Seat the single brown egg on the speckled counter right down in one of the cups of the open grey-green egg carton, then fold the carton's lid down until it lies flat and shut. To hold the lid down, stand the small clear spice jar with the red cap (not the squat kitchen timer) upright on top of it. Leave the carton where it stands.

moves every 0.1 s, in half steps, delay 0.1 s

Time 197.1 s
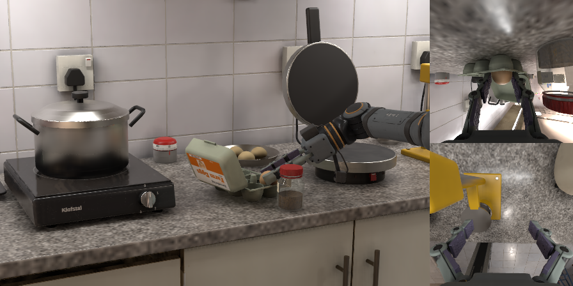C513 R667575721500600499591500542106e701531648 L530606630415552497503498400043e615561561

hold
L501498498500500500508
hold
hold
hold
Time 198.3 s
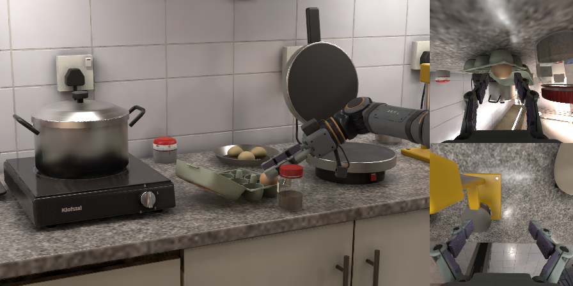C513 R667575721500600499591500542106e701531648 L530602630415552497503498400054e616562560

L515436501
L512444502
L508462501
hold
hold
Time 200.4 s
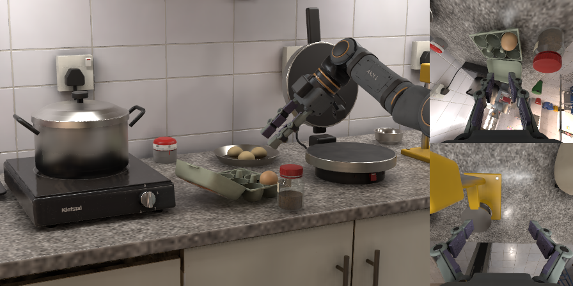C513 R667575721500600499591500542106e701531648 L530582625433574508532538413028e598557547

L481496467522470471500
L478500464520470471496
L479500462520470471500
L479500462520470471496
L479500462519468468500
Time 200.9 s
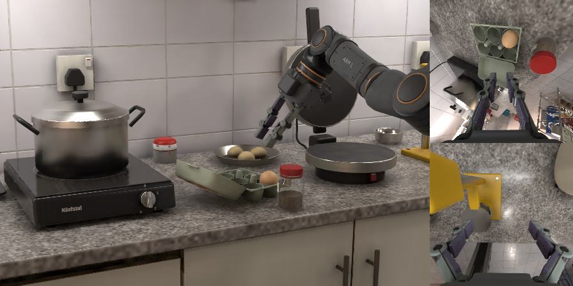C513 R667575721500600499591500542106e701531648 L526582619447584510555543428021e585549539

L479502462519468468496
L481500462521468469500
L481502462520468471497
L479500462520468471500
L477502461519468473500
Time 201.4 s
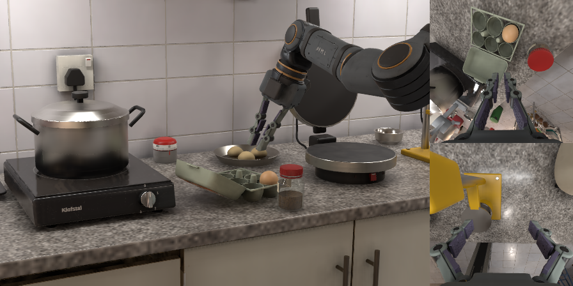C513 R667575721500600499591500542106e701531648 L521583612464592512577537449010e574537531

L473506460519466475500
L469512459519464479500
L465516459519460481500
L463518459518460483503
L462518456518460483500
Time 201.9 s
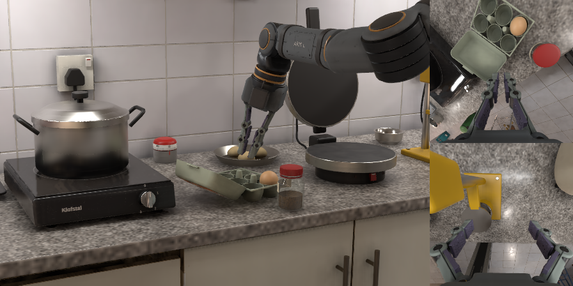C513 R667575721500600499591500542106e701531648 L515585604476596517592528474010e568525523

L462518456518460483497
L460518454518460483500
L462520456518460485500
L462524460521462486500
L467528466525464487500
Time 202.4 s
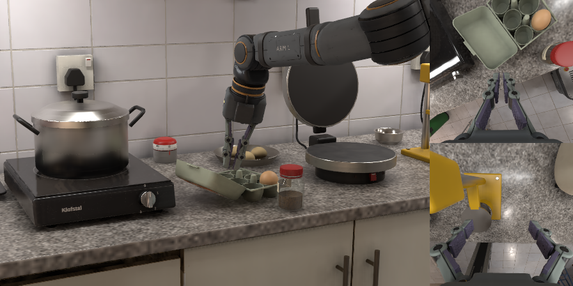C513 R667574721500600499591500542106e701531648 L507590596483596523599517503004e566519520

L467532471530468491500
L471534474533470494500
L470536476537472495500
L471538480539474496500
L474536489542480499500
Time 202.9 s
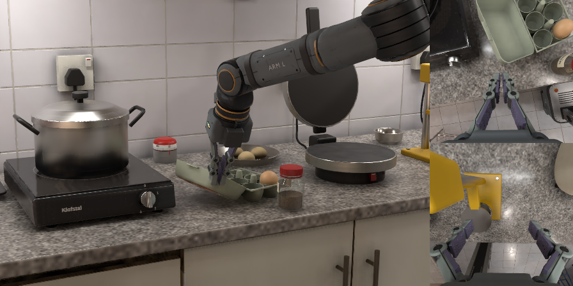C513 R667574721500600499591500542106e701531648 L500597591483591539596506528004e567518517

L480536498544486502500
L484532503543488503500
L486526504539490502500
L491520503533492502500
L492514504525494502500
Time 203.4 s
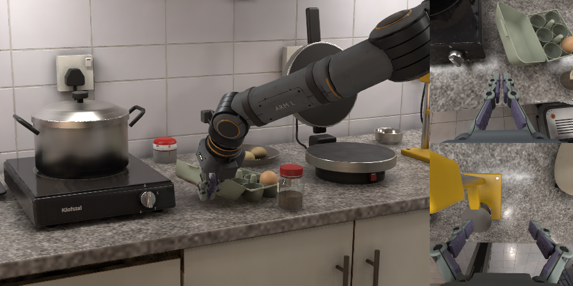C513 R667574721500600499591500542106e701531648 L495604590479576561592495538004e571526518

L497508503516496501500
hold
L502498501504500501500
hold
hold
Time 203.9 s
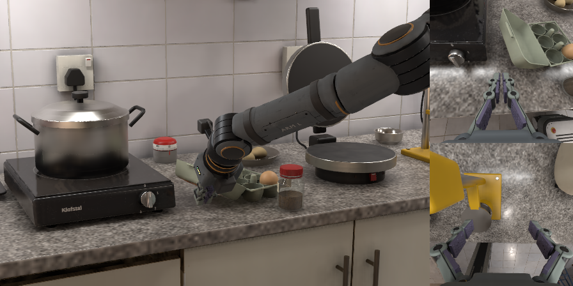C513 R667575721500600499591500542106e701531648 L493607591477569569591491540004e573530521

hold
L503500503502500501500
L501504511506500500500
L499508516508500501500
L498510518510500501500
L498510518510500501500
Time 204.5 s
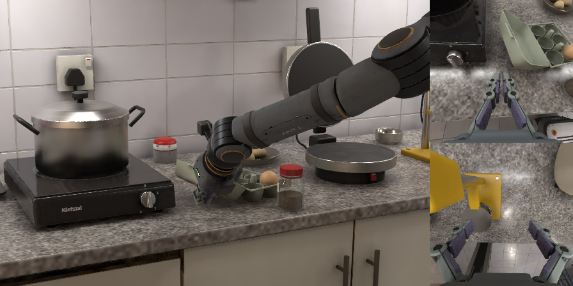C513 R667574721500600499591500542106e701531648 L493607592477567571592490539004e573532523

L498510520510500501500
L500508521508498501500
L501506521506498500500
L503504524506498500500
L503500524504498499500
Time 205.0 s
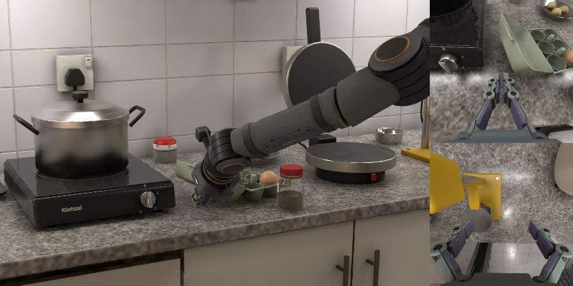C513 R667574721500600499591500542106e701531648 L492610597477562575591488539004e573536530

L504496520
L506490513
L506482508
L505476504
L506472502498502499500
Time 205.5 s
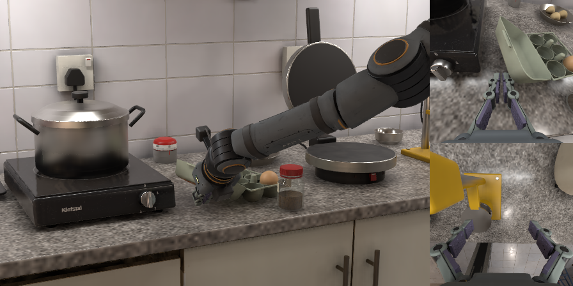C513 R667575721500600499591500542106e701531648 L492610600476561576591486539004e574537532

L506470502
L507468504496504501500
L509464505496504501500
L511462506496504501500
L515462507496504501500
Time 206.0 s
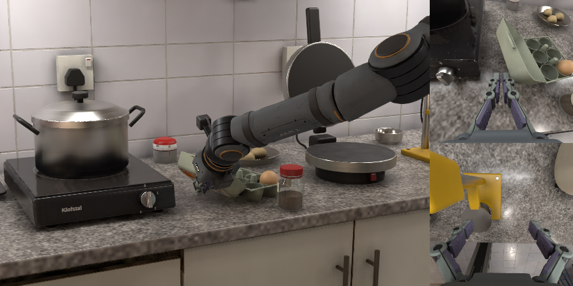C513 R667575721500600499591500542106e701531648 L493604601477562575592487538004e573534528

L516464509
L517464512496504501500
L519466512494504500500
L519466512492504499500
L523468514490504499500
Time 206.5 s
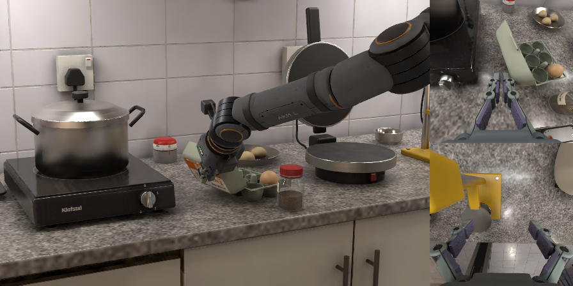C513 R667574721500600499591500542106e701531648 L495598603479565573592489537004e571530522

L522468516488504498500
L522470516486504498500
L522470516486502498500
L522474516486498498500
L522476516486496498500
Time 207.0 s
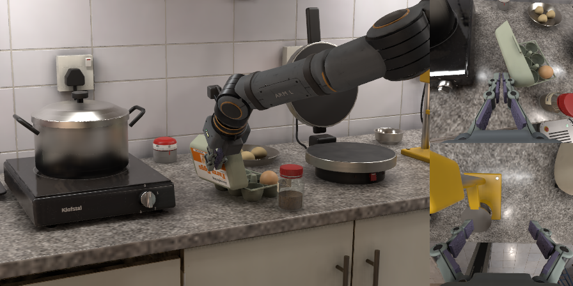C513 R667574721500600499591500542106e701531648 L499592607481571568593491535004e569524519

L522480516488496498500
L521482513488496498500
L518484510490496499500
L514486509492496499500
L511488506
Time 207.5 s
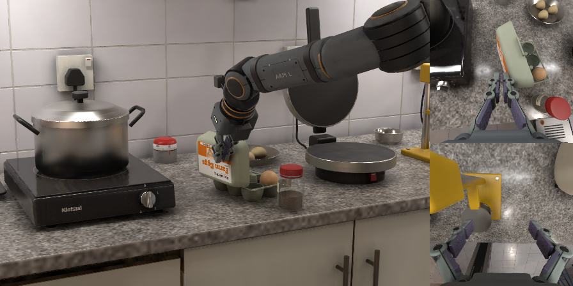C513 R667574721500600499591500542106e701531648 L502589610481577561592493538004e568522519

L508492502
hold
hold
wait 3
L507496498
hold
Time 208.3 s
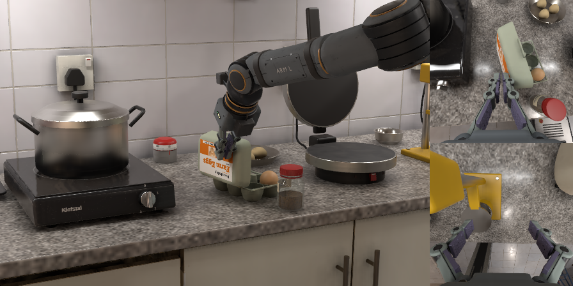C513 R667575721500600499591500542106e701531648 L503588611480578559592494540004e568521519

hold
hold
hold
L506492502498498499500
L509490505494496498500
L513486511490494497500
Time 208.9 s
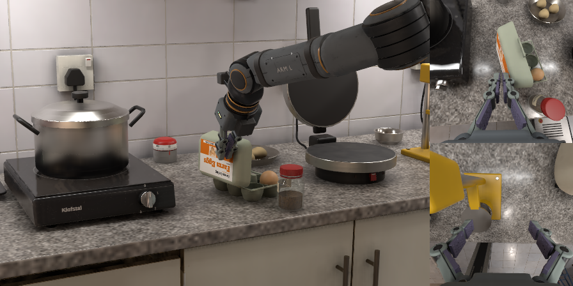C513 R667574721500600499591500542106e701531648 L504588611480579558591494540004e568521519

L517484512489494496500
L522484518487494496500
L525484519486494498500
L529486522484492497500
L529488522484492497500
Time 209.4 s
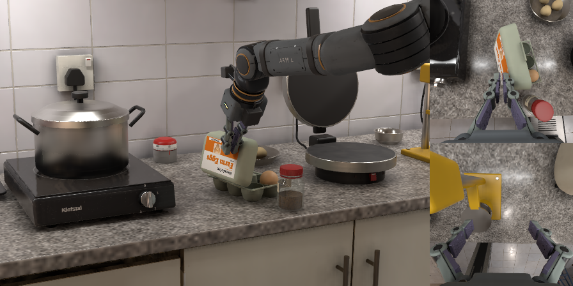C513 R667574721500600499591500542106e701531648 L507585614480584551589495544004e568523521

L529492522485492495500
L529494522487492496500
L531496523489494496500
L531498521489494496500
L531500521490494497500
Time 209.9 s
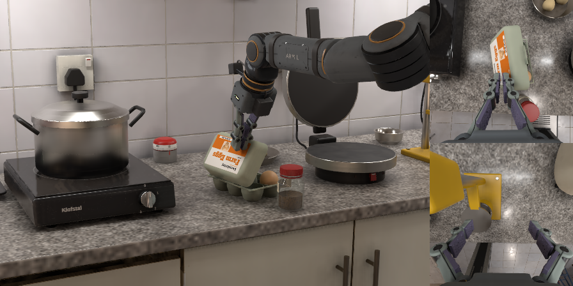C513 R667575721500600499591500542106e701531648 L513585619480589541587497549004e570530527

L529500520490494497500
L527502521490494497500
L527504521490494497500
L527508521490494497500
L527512521491494495500
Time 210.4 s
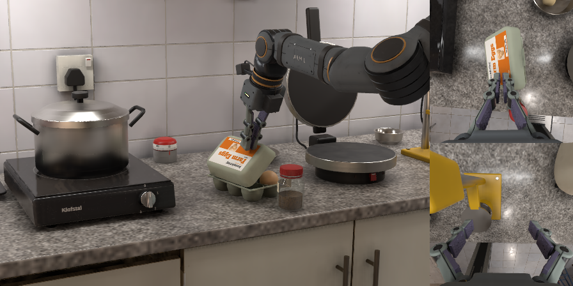C513 R667574721500600499591500542106e701531648 L518586624480592534585498553004e573536535

L525514519491494495500
L525516519491494495500
L524518516490494497500
L524518516490494497500
L521516513492494498500
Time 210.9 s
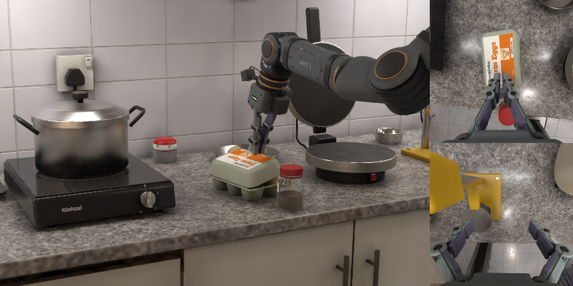C513 R667574721500600499591500542106e701531648 L522589628482594527582499557004e577542543

L519516512493494496500
L514514509495496496500
L512512508
L508506502496498499500
L506502502
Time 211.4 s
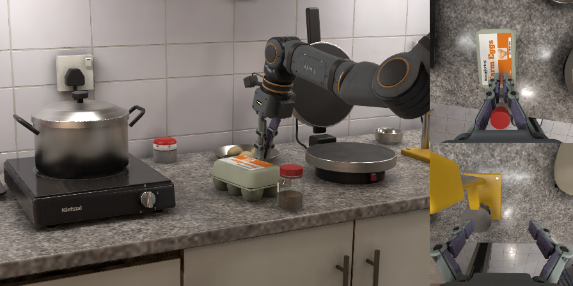C513 R667575721500600499591500542106e701531648 L525593630484596523581499559004e580545549

hold
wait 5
L501498498
hold
hold
hold
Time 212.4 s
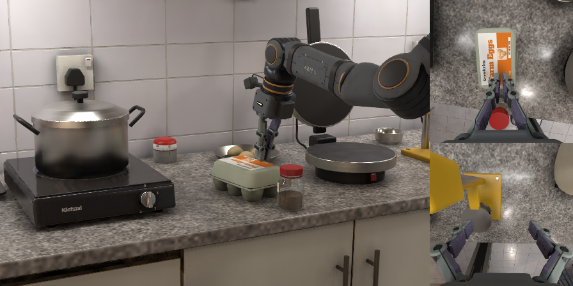C513 R667575721500600499591500542106e701531648 L525593630484596522580500559004e580545550

L504490493500500500506
L508484488498500499521
L513474479495500496500
L517468474493500496535
L521464467490500492500
L527466462488500492529
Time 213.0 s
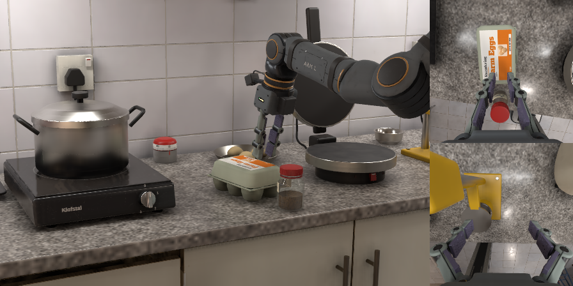C513 R667575721500600499591500542106e701531648 L526590628485597520580500559032e579544548

L531474455485498489500
L535482450485498489528
L534488446483498486500
L535492444482498486513
L534502446483498486500
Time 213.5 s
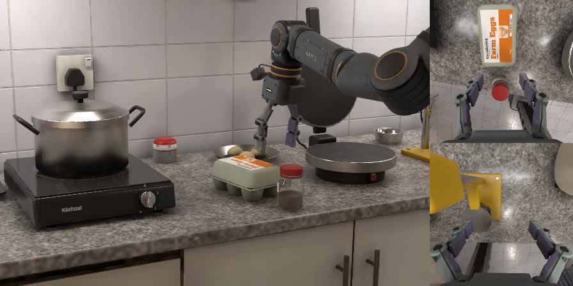C513 R667575721500600499591500542106e701531648 L532586620491599511580500560077e577542543

L533514450485498489500
L529526457489500490500
L522536465490500492500
L514544477
L508552488
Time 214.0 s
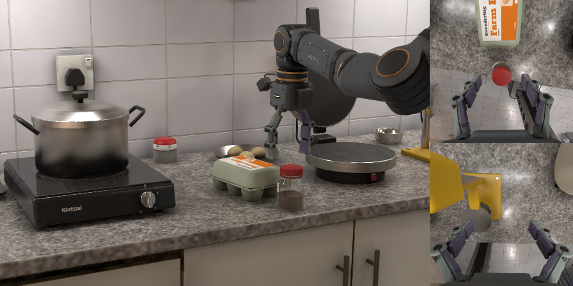C513 R667574721500600499591500542106e701531648 L537589610499600502579500561081e576541538

L508556496
L506558500
L504556499
L504550499
L504540499
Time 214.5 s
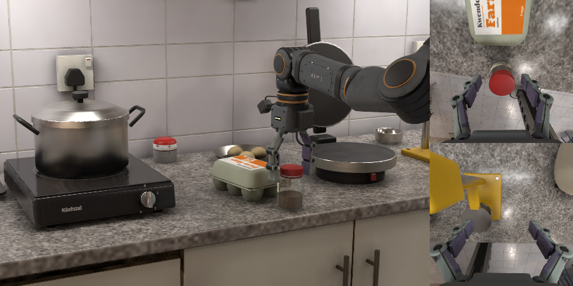C513 R667575721500600499591500542106e701531648 L538600609500600500579500561081e580545539

L503530497
L503518497
hold
hold
L503498499
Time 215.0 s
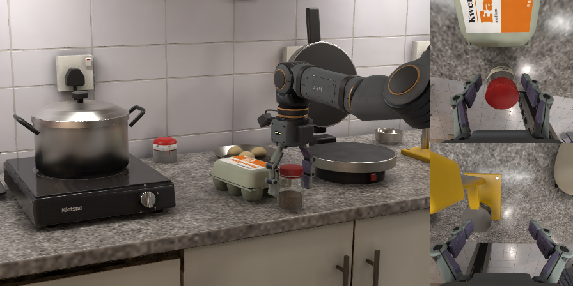C513 R667575721500600499591500542106e701531648 L538607609500600500579500561081e583547540

hold
hold
L503496499500500500489
L503498499
L504498499
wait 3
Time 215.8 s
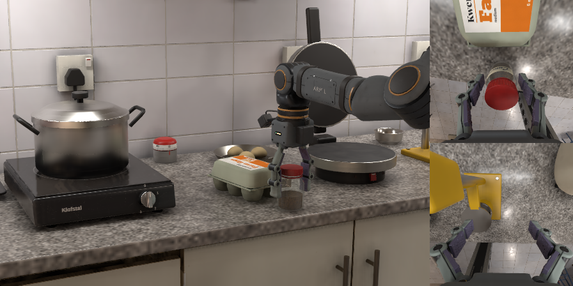C513 R667574721500600499591500542106e701531648 L538607609500600500579500561070e583547541

L503496499500500500490
hold
hold
hold
L503498499502500501494
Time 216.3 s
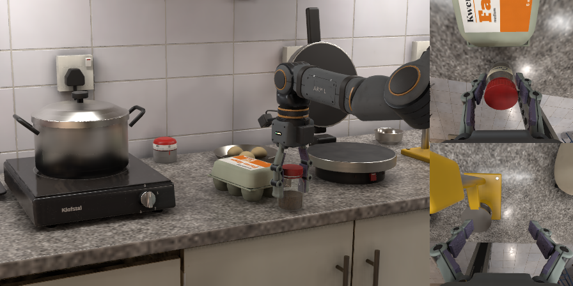C513 R667574721500600499591500542106e701531648 L538607609500600500579500561060e583547541

hold
hold
hold
hold
L503498499500500500495
